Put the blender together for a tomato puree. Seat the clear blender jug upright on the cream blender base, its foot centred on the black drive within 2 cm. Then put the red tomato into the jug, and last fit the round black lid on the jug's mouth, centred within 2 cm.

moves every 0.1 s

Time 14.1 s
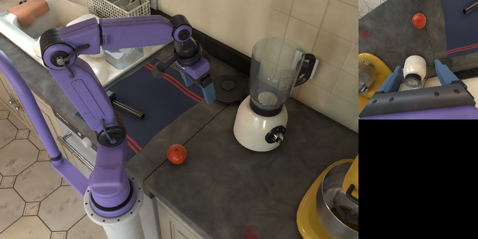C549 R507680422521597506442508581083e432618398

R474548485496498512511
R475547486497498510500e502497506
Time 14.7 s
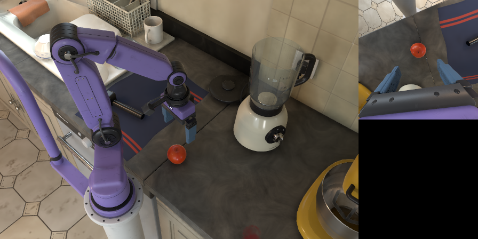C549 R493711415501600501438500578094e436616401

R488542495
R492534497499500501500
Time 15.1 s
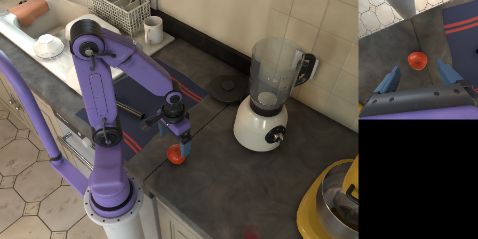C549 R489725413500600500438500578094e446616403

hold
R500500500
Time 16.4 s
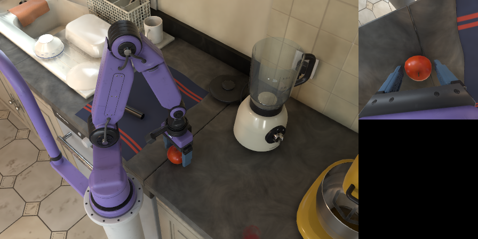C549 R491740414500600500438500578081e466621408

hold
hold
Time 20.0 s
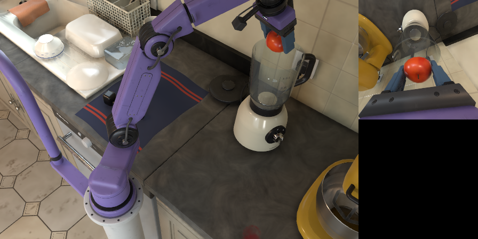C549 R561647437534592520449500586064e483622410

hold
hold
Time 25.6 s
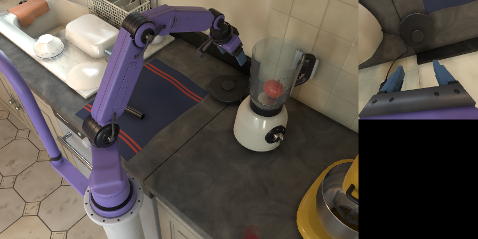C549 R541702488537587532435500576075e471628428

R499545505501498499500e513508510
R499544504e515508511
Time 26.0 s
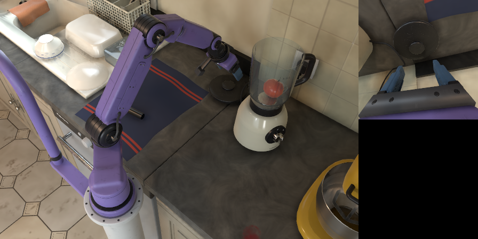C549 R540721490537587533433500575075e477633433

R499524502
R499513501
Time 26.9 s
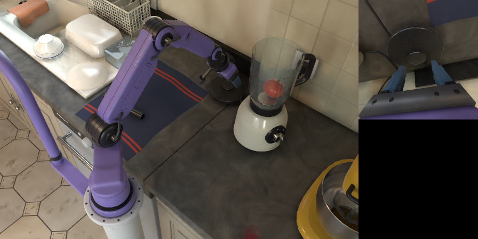C549 R541731491537587533433500575067e481638438

R500515500
R500513500
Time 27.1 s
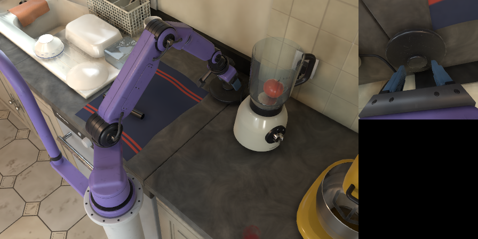C549 R542734491537587533433500575067e482640439

R500508500
R500503500
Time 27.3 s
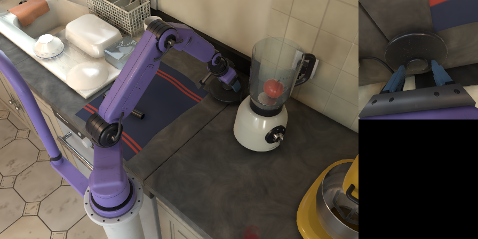C549 R542736491537587533433500575067e483641439

hold
hold
R500500500500500500460
R500500500500500500460
R500500500500500500460
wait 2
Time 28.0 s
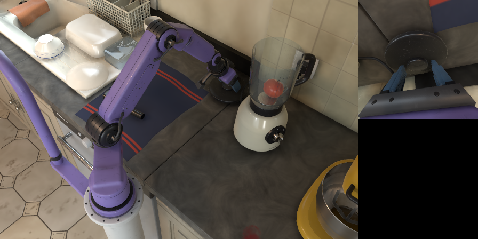C549 R542736491537587533433500575067e483641439

hold
hold
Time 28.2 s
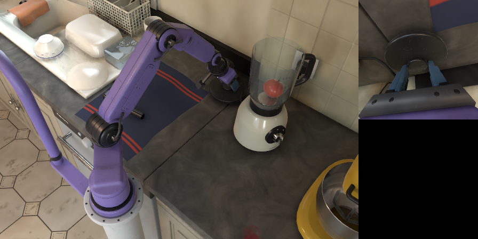C549 R542736491537587533433500575051e483641439

R500500500500500500460
R500499500500500500490
R500499500500500500490
R500500500500500500490
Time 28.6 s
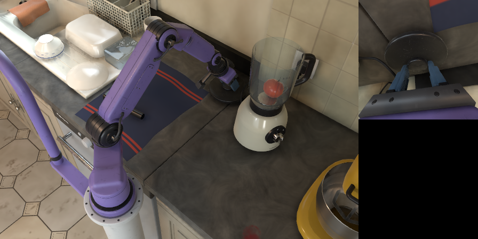C549 R541736491537587533433500575051e483641439

hold
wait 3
R492497503
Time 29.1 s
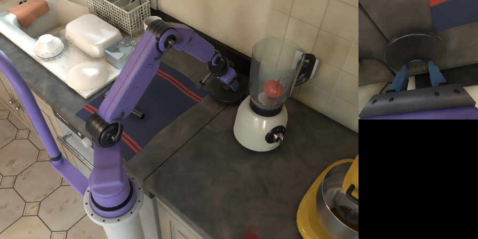C549 R541736492537587533433500575051e483641439

R484493506
R482485507
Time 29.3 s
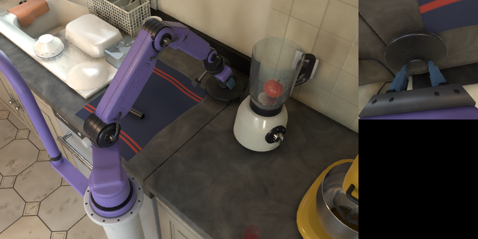C549 R537734493537587533433500575051e480640439

R484475506e485483495
R491462503e488477489
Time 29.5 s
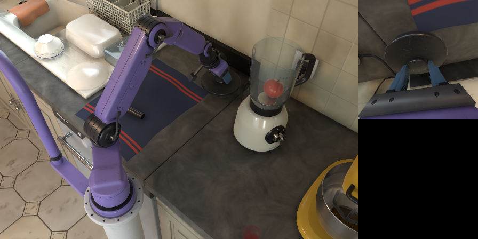C549 R534727494537587533433500575051e477637438

R499453500
R502449498
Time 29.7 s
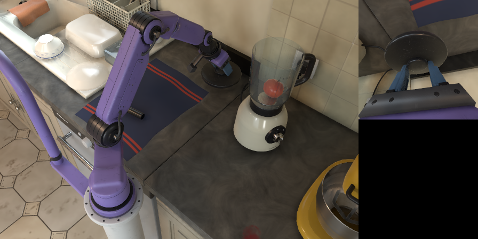C549 R534716494537587533433500575051e474632435

R503448497
R505447495
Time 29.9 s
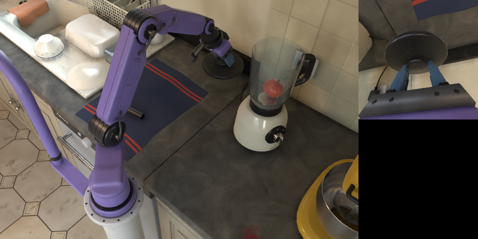C549 R535705493537587533433500575051e472628431

R505448494
R506449492
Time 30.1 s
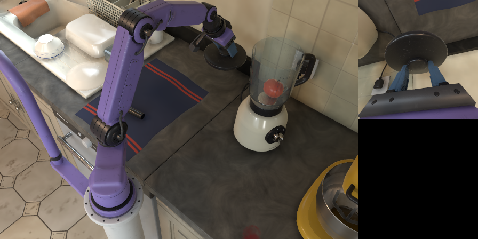C549 R536693492537587533433500575051e470625427

R506449491
R507449490
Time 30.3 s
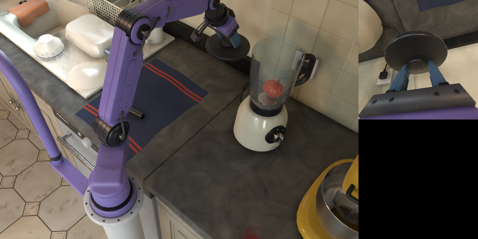C549 R537682489537587533433500575051e469623424

R507449490
R507449490
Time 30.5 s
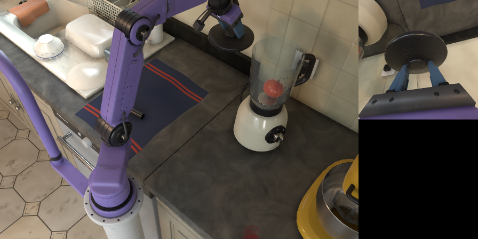C549 R539670487537587533433500575051e469622422

R506449491
R507450489
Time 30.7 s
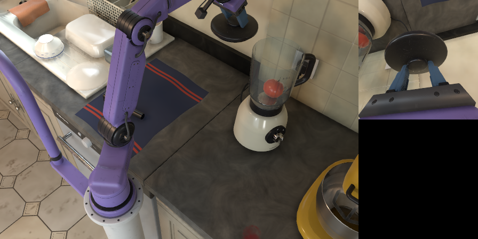C549 R540659485537587533433500575051e470621421

R509452486500501500500
R513459478500502500500
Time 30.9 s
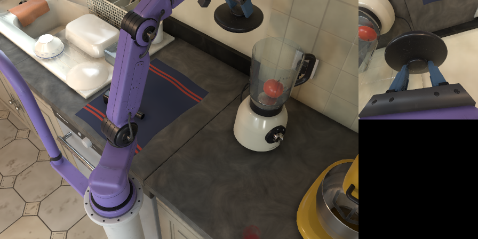C549 R542649481537587533434500575051e472621420

R518468468501503500500
R522483459501505500500
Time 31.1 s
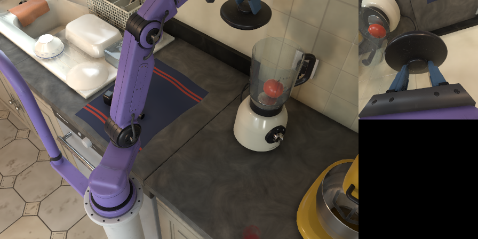C549 R546643473538587532436499577051e475621418

R524495454500506500500e502497485
R525501453499506500500
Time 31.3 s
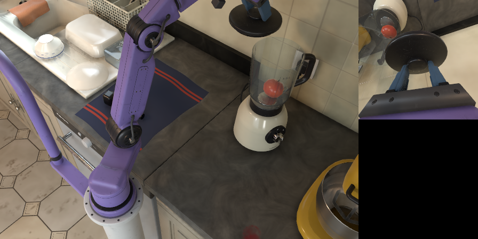C549 R552642463540587530440499580051e476620414

R523502454499506500500
R523502454500506500500
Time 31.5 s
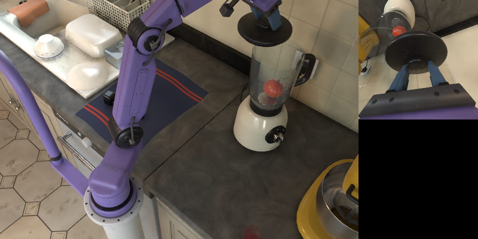C549 R557643453541587528443500582051e477620411

R522503457500506499500
R518502466500505500500
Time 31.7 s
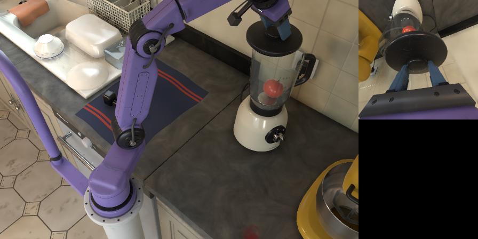C549 R561643443543586527447500585051e477619408

R512501476500503500500
R506500488
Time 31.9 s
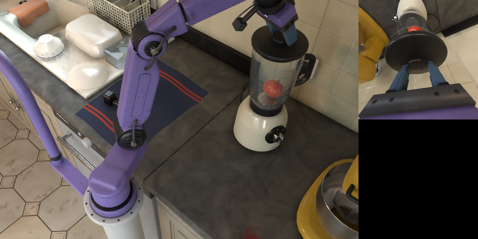C549 R563644439543587526448500586051e479619406

R502500496
hold
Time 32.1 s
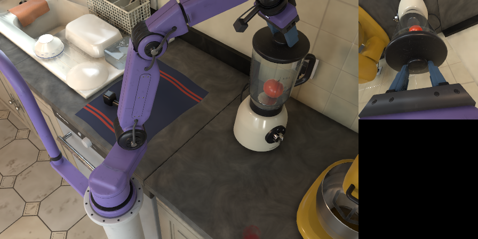C549 R564644439543587526448500586051e479619406

hold
R500505501
R500511501499500500500
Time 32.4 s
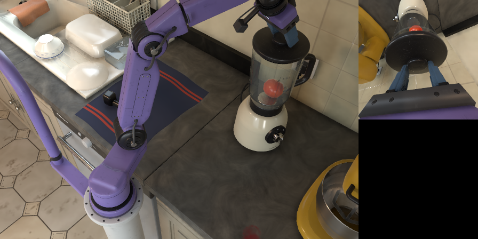C549 R564645439543586526448500586051e479619406

R500513500
R500511500
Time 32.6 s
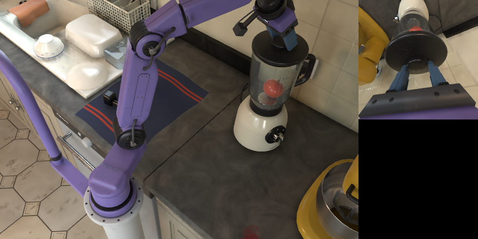C549 R564647439543587525448501586051e478619406

R500511500
R500510500
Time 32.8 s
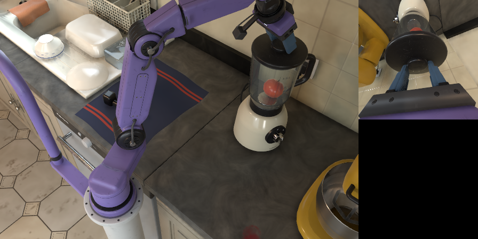C549 R564650439543587525448501586051e477619406

R500506500
hold
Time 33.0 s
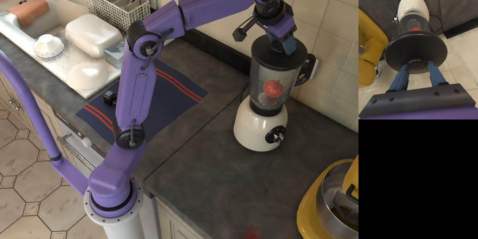C549 R564650439543586526448500586051e477618406

hold
R500503500
R500501501499500500518
hold
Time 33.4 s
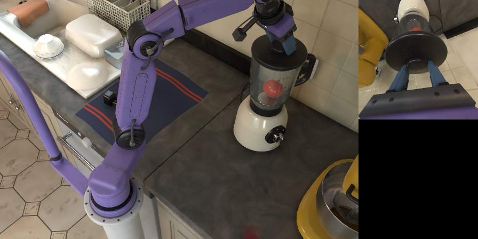C549 R564650439543586526448501586056e477618406

hold
R500500500
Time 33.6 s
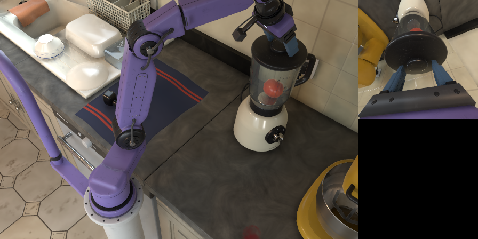C549 R564650439543587525448501586069e477618406

R499498499
R495491497
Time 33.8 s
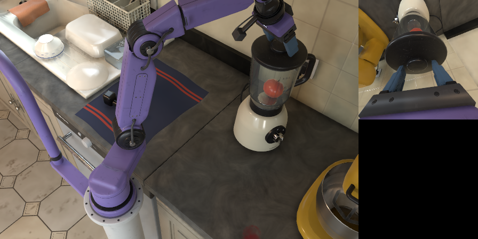C549 R563650439543587525448501586069e477618406

R490483494
R483478489
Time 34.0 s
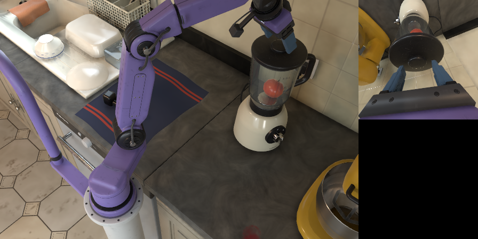C549 R560645437543587525448501586069e475618405

R476478485500501500513
R469484480
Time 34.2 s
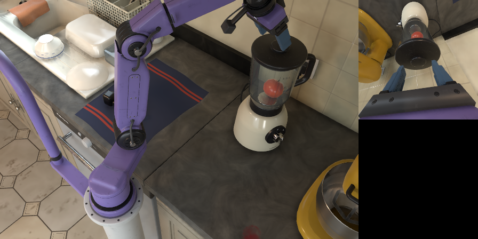C549 R555641434544586525449501586069e471617403

R463490477500500500526
R461492477
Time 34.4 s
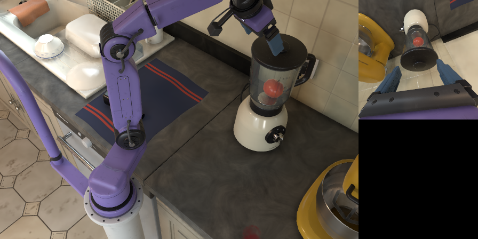C549 R546639428544586525449501586094e463616401

R464493479
R472495483
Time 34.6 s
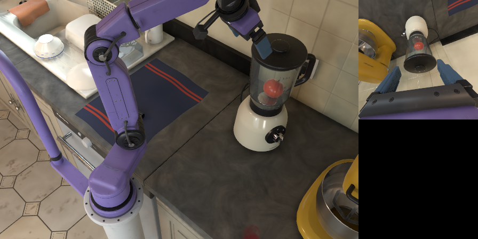C549 R538637424544586525449501586094e454616399

R481497488
R491498493
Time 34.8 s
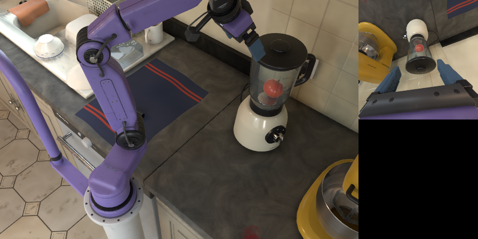C549 R535637422544586525449501586094e450617398

hold
R500500500
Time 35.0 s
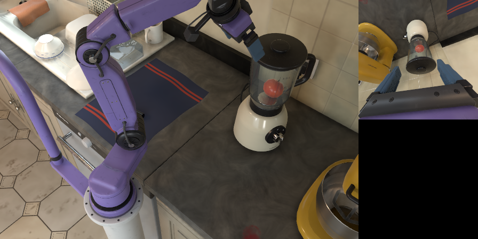C549 R535637422544586525449501586094e450617398

hold
hold
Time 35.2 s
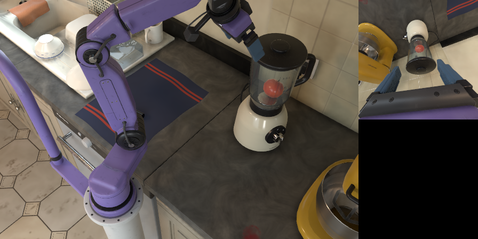C549 R535637422543587525449501586094e450617398

hold
hold
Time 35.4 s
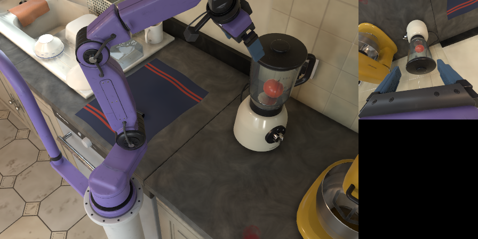C549 R535637422543587525449501586094e450617398

hold
hold
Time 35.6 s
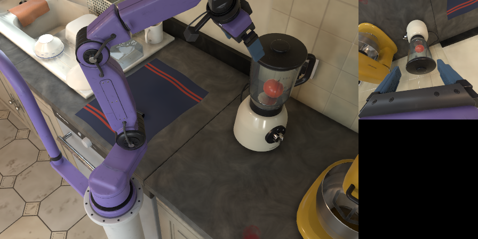C549 R535637422543587525449501586094e450617398

done
